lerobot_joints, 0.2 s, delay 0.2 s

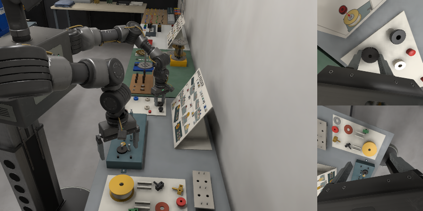R joints 121 22 -118 111 -65 21 -138, 491 -170 1123, 0 0 -100, -71 -71 0, 110. L joints 88 63 -122 84 -56 2 76, 457 547 871, 0 0 -100, -59 -80 0, 47. Torso joints 826. Camera 752 -735 1705, -19 82 -54, 97 25 4
{"right_j1.pos": 120.9, "right_j2.pos": 21.8, "right_j3.pos": -118.3, "right_j4.pos": 111.3, "right_j5.pos": -64.9, "right_j6.pos": 20.9, "right_j7.pos": -138.1, "right_grip.pos": 100, "left_j1.pos": 87.6, "left_j2.pos": 62.8, "left_j3.pos": -122.0, "left_j4.pos": 84.4, "left_j5.pos": -56.0, "left_j6.pos": 2.0, "left_j7.pos": 76.1, "left_grip.pos": 42, "t1.pos": 825.8}

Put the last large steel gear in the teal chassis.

{"right_j1.pos": 120.9, "right_j2.pos": 21.9, "right_j3.pos": -118.3, "right_j4.pos": 111.4, "right_j5.pos": -64.9, "right_j6.pos": 20.9, "right_j7.pos": -138.1, "right_grip.pos": 100, "left_j1.pos": 91.3, "left_j2.pos": 64.5, "left_j3.pos": -120.9, "left_j4.pos": 87.1, "left_j5.pos": -60.5, "left_j6.pos": 2.0, "left_j7.pos": 76.6, "left_grip.pos": 38, "t1.pos": 825.8}
